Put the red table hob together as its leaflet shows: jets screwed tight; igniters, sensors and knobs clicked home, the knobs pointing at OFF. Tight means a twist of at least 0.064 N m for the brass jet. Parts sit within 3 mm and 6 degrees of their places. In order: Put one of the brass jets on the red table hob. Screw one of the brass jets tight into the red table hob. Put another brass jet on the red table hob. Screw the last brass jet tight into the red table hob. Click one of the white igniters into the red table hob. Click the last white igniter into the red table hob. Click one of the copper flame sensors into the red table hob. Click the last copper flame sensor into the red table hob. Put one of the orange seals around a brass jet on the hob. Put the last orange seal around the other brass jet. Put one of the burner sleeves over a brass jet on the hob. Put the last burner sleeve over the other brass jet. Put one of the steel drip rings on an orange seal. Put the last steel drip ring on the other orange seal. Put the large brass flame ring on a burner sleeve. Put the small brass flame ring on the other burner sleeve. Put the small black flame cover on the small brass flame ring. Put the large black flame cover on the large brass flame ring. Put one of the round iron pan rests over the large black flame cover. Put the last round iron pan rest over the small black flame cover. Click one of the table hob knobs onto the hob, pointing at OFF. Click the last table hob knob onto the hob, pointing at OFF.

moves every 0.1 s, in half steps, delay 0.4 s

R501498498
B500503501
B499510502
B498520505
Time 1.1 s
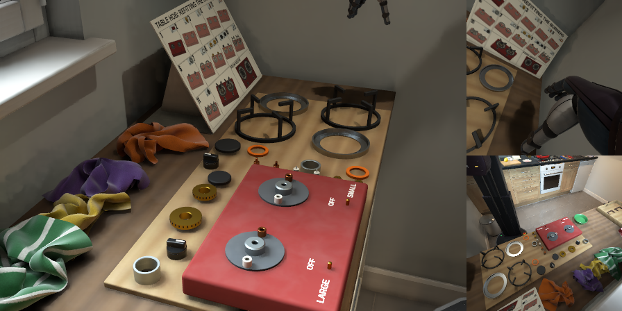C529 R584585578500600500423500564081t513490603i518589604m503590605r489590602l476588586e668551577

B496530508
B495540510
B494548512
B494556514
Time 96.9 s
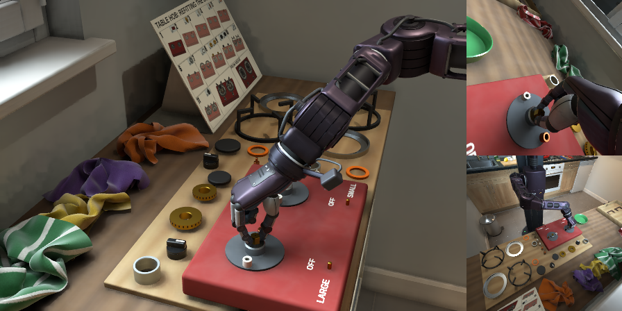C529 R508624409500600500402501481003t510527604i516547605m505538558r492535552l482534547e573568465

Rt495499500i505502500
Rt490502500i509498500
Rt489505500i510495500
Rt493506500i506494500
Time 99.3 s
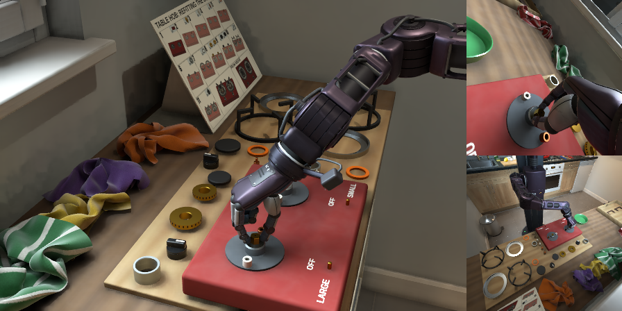C529 R508624409500600500402501481009t514523605i513551605m505538558r492535552l482534547e573568465

Rt505511498i496490497
Rt510512497i493487495
Rt511508499i495491497
hold
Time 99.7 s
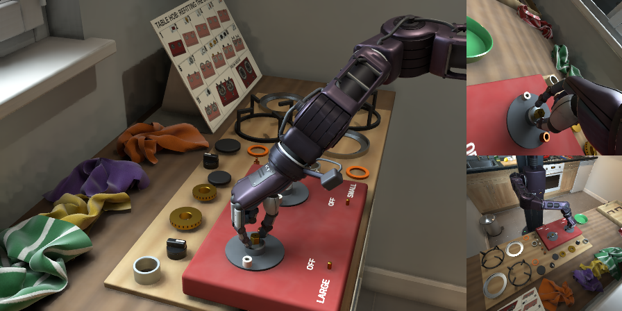C529 R508624409501600500402501481006t503525605i523549606m505538558r492535552l482534547e573568465

Rt511509498i498492497
Rt510510497i497491496
Rt510511496i497490495
Rt510512496i497489495
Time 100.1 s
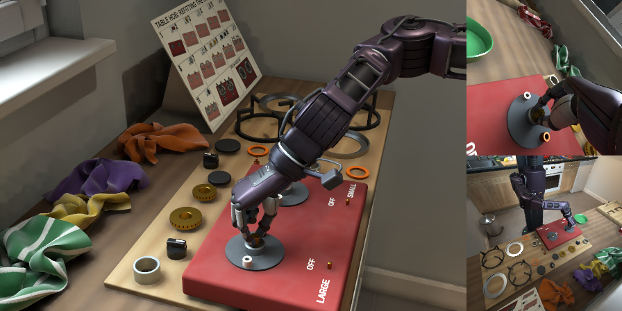C529 R508624409500600500402501481000t505529604i520545605m505538558r492535552l482534547e573568465

Rt509513495
Ri498488495
hold
Rt504500500i496502500
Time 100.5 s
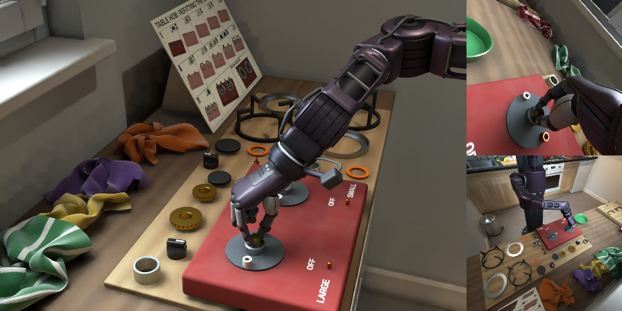C529 R508624409500600500402501481002t508528605i518546606m505538558r492535552l482534547e573568465

Rt503497500i497505500
Rt503496500i498505500
Rt499497499i501503499
Rt494499500i506501500
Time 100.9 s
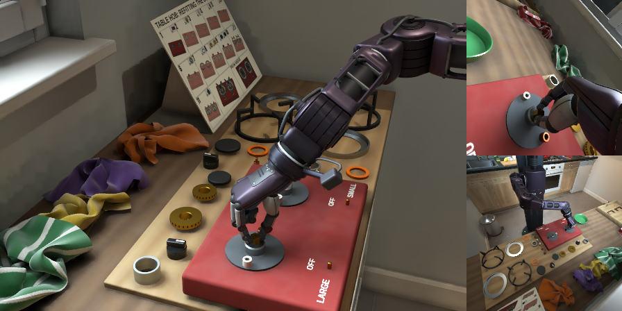C529 R508624409500600500402500481004t511526604i516547606m505538558r492535552l482534547e573568465

Rt490503500i510498500
Rt489505500i510495500
Rt495507500i505494500
Rt502509499i498491498
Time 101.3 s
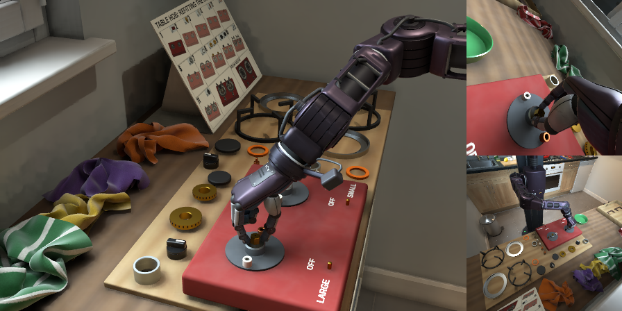C529 R508624409500600500402501481010t513523604i513552605m505538558r492535552l482534547e573568465

Rt509512498i494487496
Rt511512497i494487495
Rt511508499i495492497
Rt511508498i495492496
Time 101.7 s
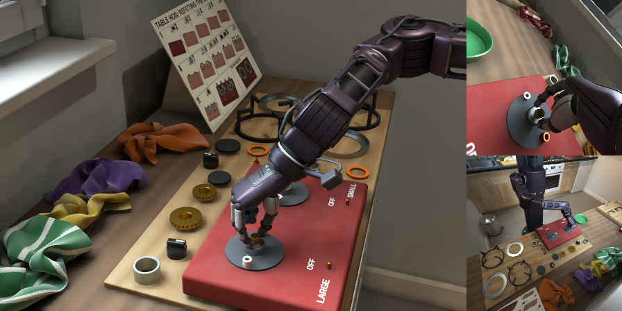C529 R508624409500600500402501481004t502527604i524548605m505538558r492535552l482534547e573568465

Rt511509498
Rt510511496
Rt510512496
Rt509513495i497489495
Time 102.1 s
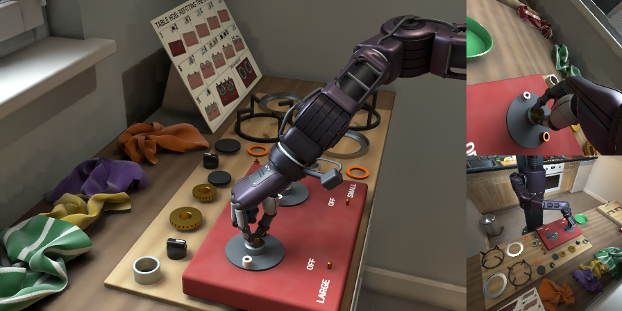C529 R508624409500600500402501481000t505530604i522544605m505538558r492535552l482534547e573568465

Ri497488495
Rt508514495
Ri501488495
Rt502498500i500503500
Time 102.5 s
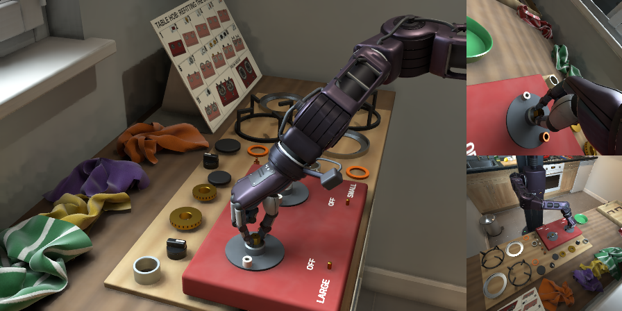C529 R508624409500600500402501481002t508527605i518546606m505538558r492535552l482534547e573568465

Rt501496500i500505500
Rt499496500
Rt495498500i504502500
Rt490501500i508499500
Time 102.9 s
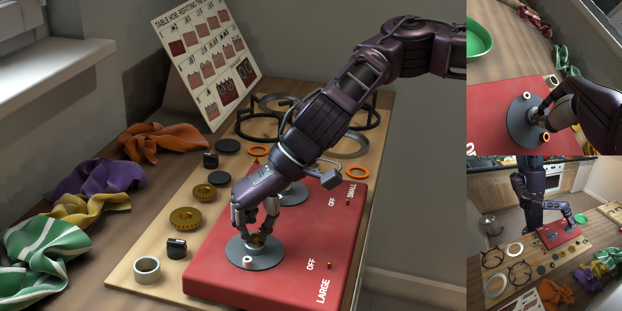C529 R508624409500600500402501481004t513526604i513548606m505538558r492535552l482534547e573568465

Rt489505500i510496500
Rt492506499i507495499
Rt500508499i501492499
Rt507511498i496489497
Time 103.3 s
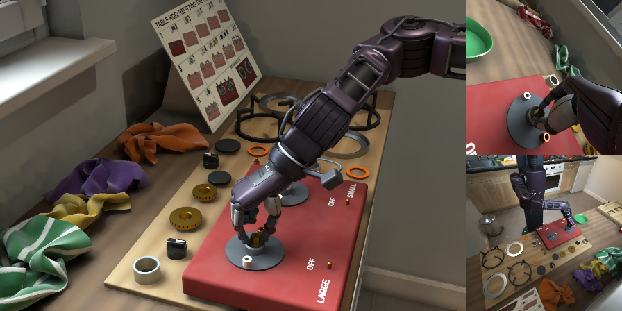C529 R508624409500600500402501481010t512523605i514552605m505538558r492535552l482534547e573568465

Rt511512498i494487496
Rt511508499i495491497
hold
Rt511508498
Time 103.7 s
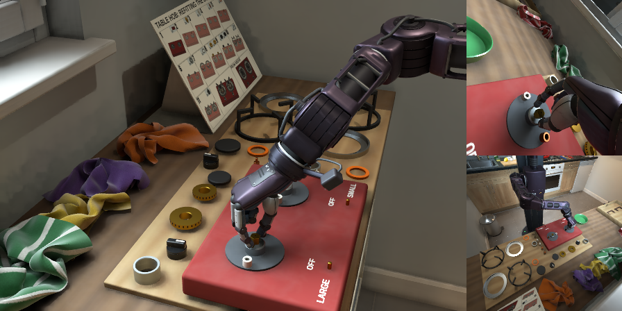C529 R508624409500600500402501481002t502528604i524547605m505538558r492535552l482534547e573568465

Rt510510497i496491495
Rt510511496
Rt510512496i497489495
Rt509513495
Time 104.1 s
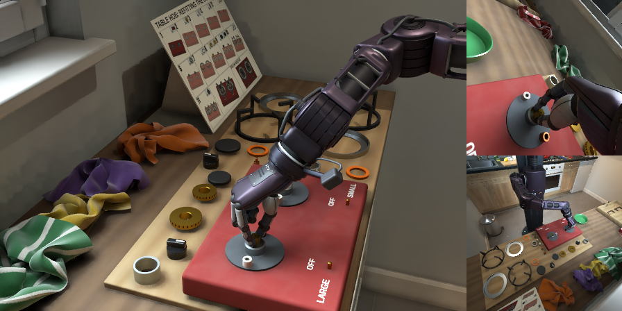C529 R508624409500600500402500481000t506529604i520545606m505538558r492535552l482534547e573568465

Ri499488495
hold
Rt503499500i498502500
Rt502496500i499505500
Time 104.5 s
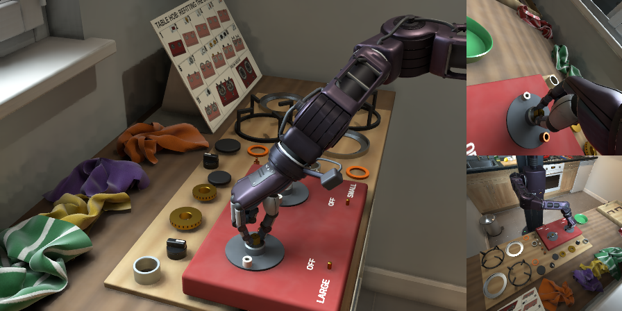C529 R508624409500600500402501481003t509527605i517547605m505538558r492535552l482534547e573568465

hold
Rt498497500i503503500
Rt492500500i507500500
Rt489503500i510497500
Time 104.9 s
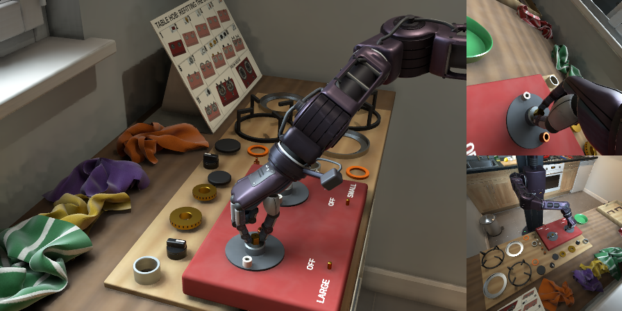C529 R508624409500600500402501481005t512526604i513548606m505538558r492535552l482534547e573568465

Rt490506500i509495500
Rt497507499i504493499
Rt504510499i497490498
Rt510512498i493487496
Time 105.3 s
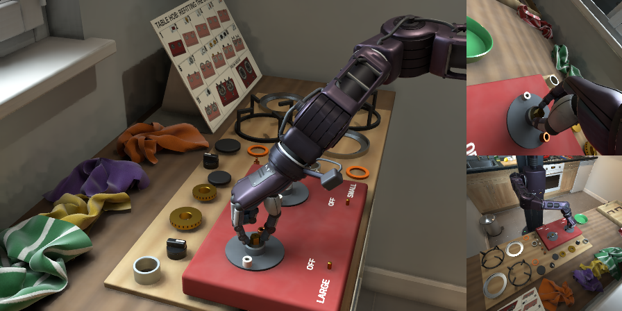C529 R508624409501600500402501481010t511522604i516552606m505538558r492535552l482534547e573568465

Rt512508499
R501500498i496492497
Rt511508498i497492496
Rt510510497
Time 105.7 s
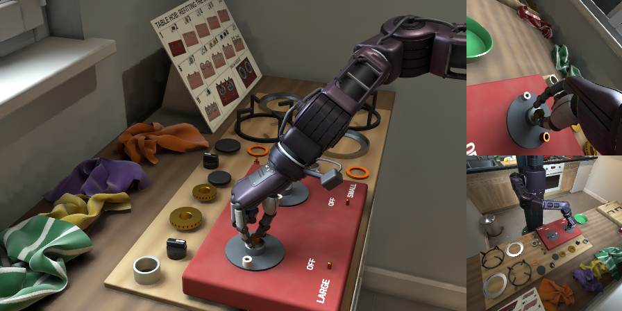C529 R508624409501600500402501481000t503529604i523545605m505538558r492535552l482534547e573568465

Rt510511496i497490495
Ri496490495
Rt509512496i496489495
Rt509513495
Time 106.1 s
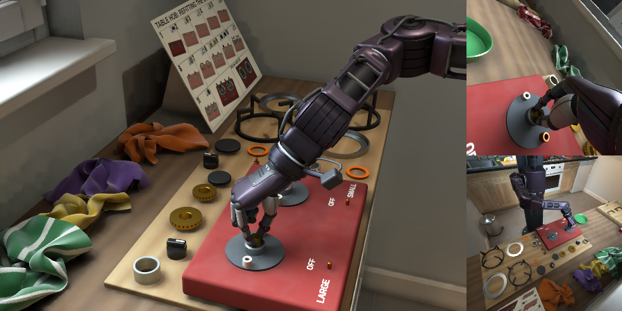C529 R508624409500600500402500481001t507528605i520545606m505538558r492535552l482534547e573568465

hold
Rt503500499i499501500
Rt502498500i500504500
Rt502496500i500505500
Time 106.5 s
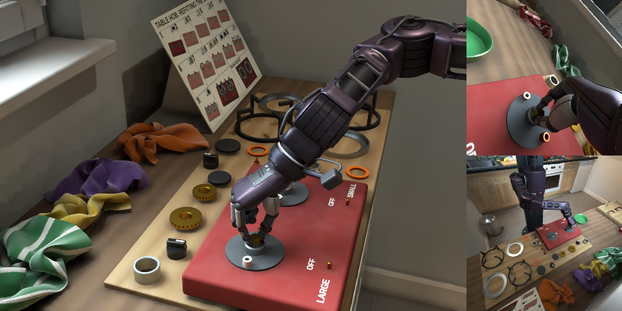C529 R508624409500600500402501481003t510527605i516547605m505538558r492535552l482534547e573568465

Rt499497500i501504500
Rt494499500i505502500
Rt490502500i509498500
Rt489505500i510495500
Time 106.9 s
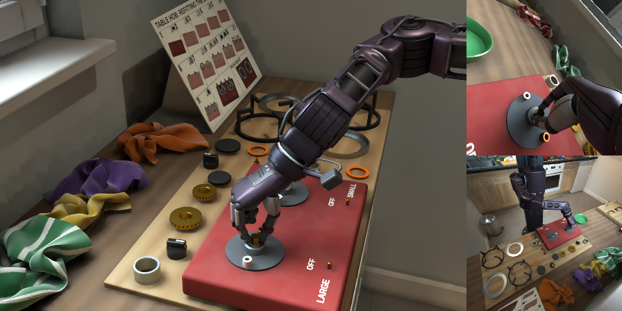C529 R508624409500600500402501481006t513525604i513549606m505538558r492535552l482534547e573568465

Rt494507500i506494500
Rt501509499i499491498
Rt508512498i494488496
Rt510512497i493487495
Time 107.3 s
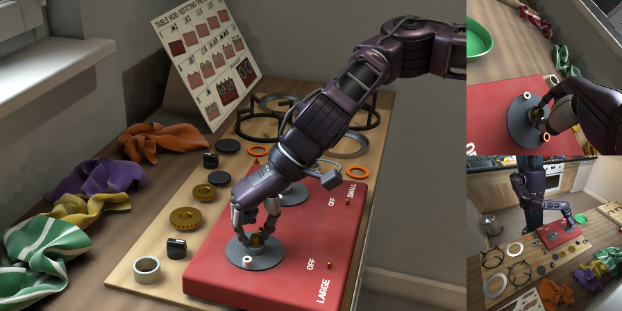C529 R508624409501600500402501481010t508523604i518552606m505538558r492535552l482534547e573568465

Rt511508499i496492497
hold
Rt511509498
Rt511510497i497491496
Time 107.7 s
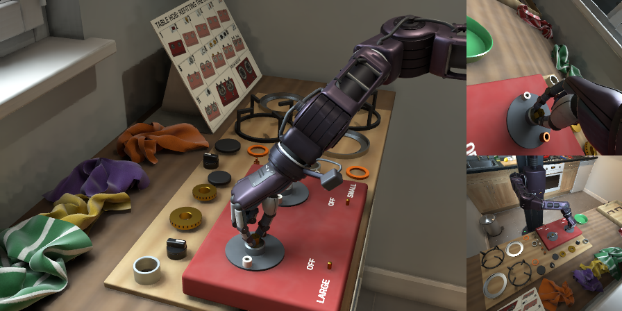C529 R508624409501600500402501481000t504530604i522544605m505538558r492535552l482534547e573568465

Rt511511496i496490495
hold
Rt510513495i497489495
hold
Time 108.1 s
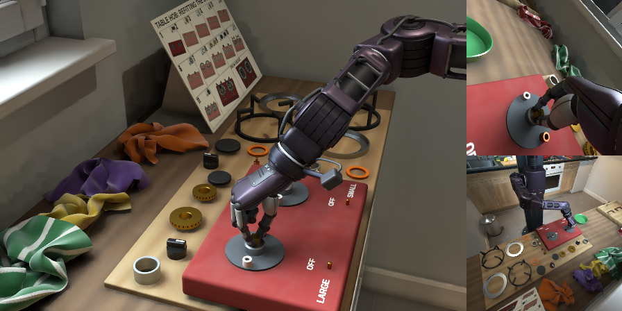C529 R508624409500600500402501481000t506529605i520545605m505538558r492535552l482534547e573568465

hold
Rt505498500i497503500
Rt505496500i497506500
Rt504496500i498506500
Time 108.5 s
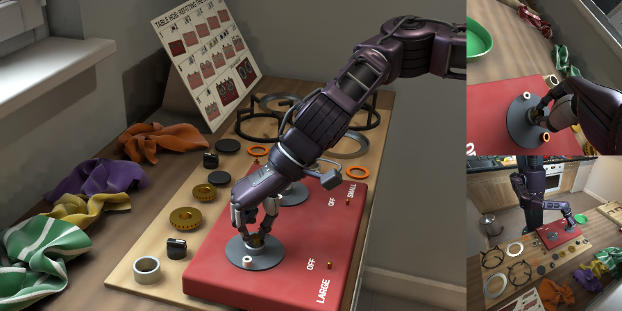C529 R508624409500600500402501481003t509527604i517546605m505538558r492535552l482534547e573568465

Rt498498500i503503500
Rt492501500i508500500
Rt490504500i511496500
Rt492506500i508494500
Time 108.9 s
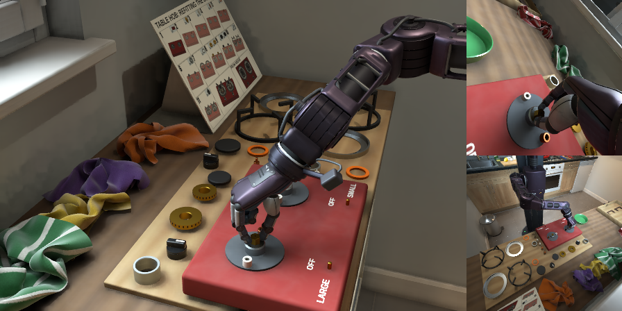C529 R508624409500600500402501481007t511524604i513549605m505538558r492535552l482534547e573568465

Rt498508499i502493499
Rt506511498i496489497
Rt510512498i494487496
Rt512509499i495490497
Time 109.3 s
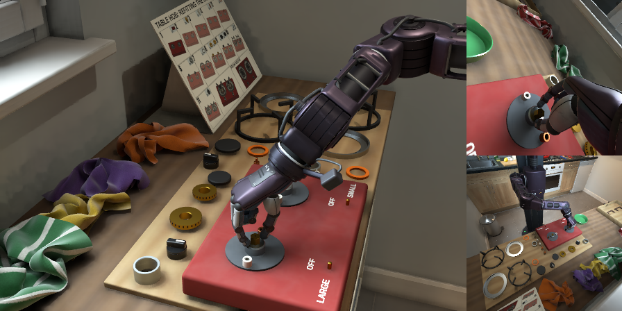C529 R508624409501600500402501481009t506524604i520551605m505538558r492535552l482534547e573568465

R501500498
Rt511509498i495491496
Rt510510497i495491495
Rt510511496
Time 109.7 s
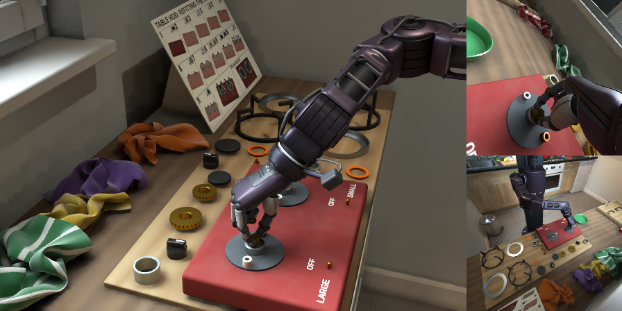C529 R508624409500600500402501481000t504529604i522544605m505538558r492535552l482534547e573568465

Rt511512496
Rt511513495i498489495
hold
hold
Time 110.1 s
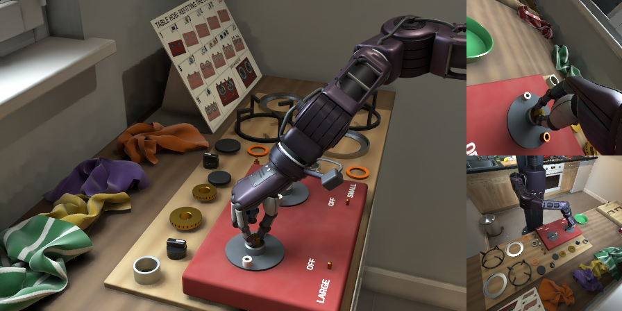C529 R508624409500600500402500481001t506528605i520545606m505538558r492535552l482534547e573568465

Rt507499500i497502500
Rt507496500i497505500
Rt506495500i497506500
Rt501497500i501504500
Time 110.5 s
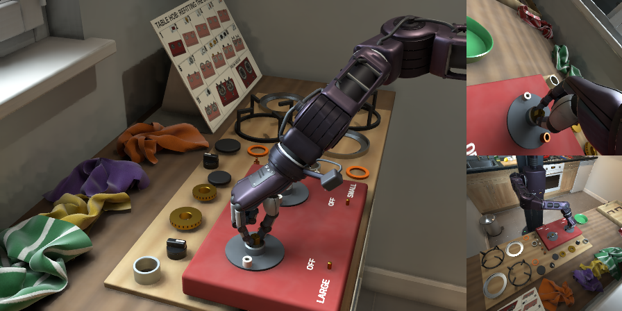C529 R508624409500600500402500481002t507527604i516546605m505538558r492535552l482534547e573568465

Rt494500500i506501500
Rt490503500i510498500
Rt490506500i510495500
Rt495507500i505494500
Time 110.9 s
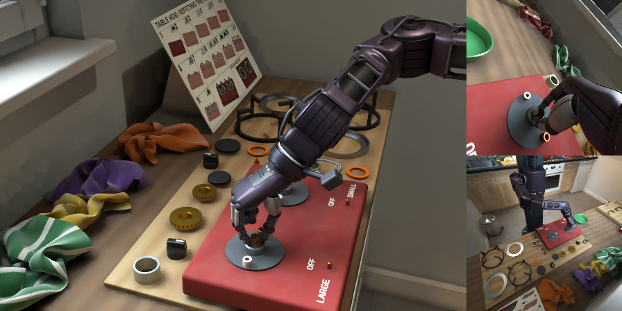C529 R508624409500600500402501481008t513523604i513550605m505538558r492535552l482534547e573568465

Rt503509499i498491498
Rt509512498i494487496
Rt510512497i493487495
Rt511509499i494489496
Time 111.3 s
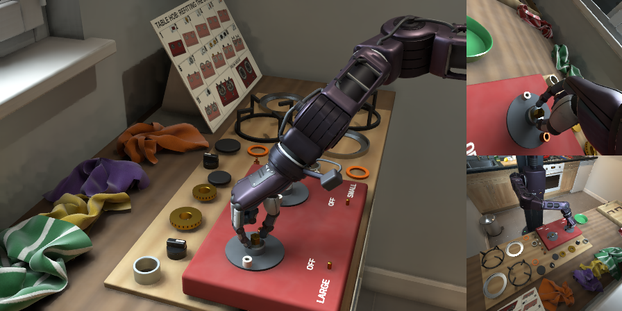C529 R508624409501600500402501481007t504525604i523550605m505538558r492535552l482534547e573568465

Rt511509498i496491496
Rt512510498i497491496
Rt511511496i497490495
Rt511512496
